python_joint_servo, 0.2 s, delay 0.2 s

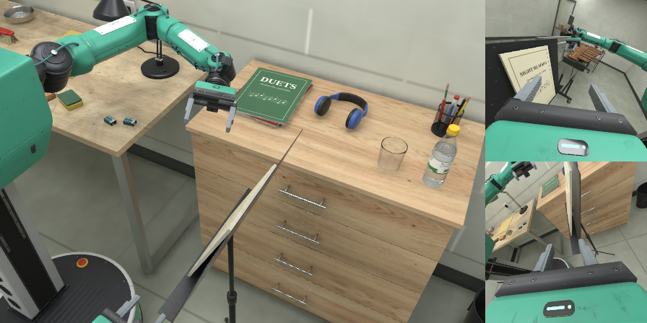R joints 88 40 -91 67 -29 75 -62, 696 -161 219, -17 87 -47, 94 0 -34, 50. L joints 57 84 -57 110 -18 45 -70, 543 314 288, 34 -92 -18, -92 -37 16, 98. Torso joints 708. Camera 1061 -453 1015, -35 64 -68, 88 48 0
right.servo_j([1.538, 0.700, -1.591, 1.171, -0.501, 1.304, -1.085])
right.gripper.move(0.050)
left.servo_j([0.990, 1.465, -1.003, 1.926, -0.320, 0.793, -1.213])
left.gripper.move(0.098)
torso.move(0.708)

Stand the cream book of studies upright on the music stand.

finish()
